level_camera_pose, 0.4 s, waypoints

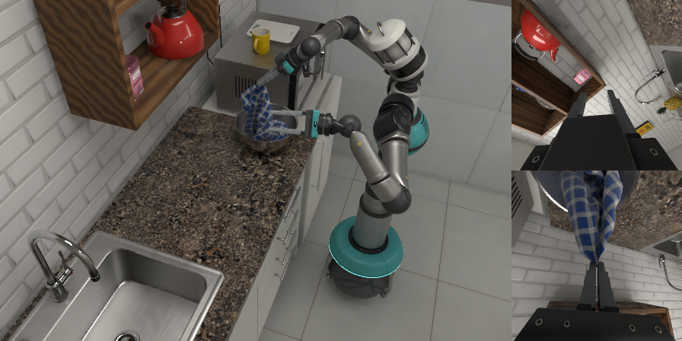R 20 989 1483, -76 65 0, -1 -1 -100, 3. L 54 892 1131, -99 4 16, -6 81 -59, 40. Camera 2241, 0 70 72, 100 0 0
R505747621424565500499499400003 L514723533401504516494581441040

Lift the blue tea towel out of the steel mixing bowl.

R506710605407531479521497402006 L518717534404484524472553420040
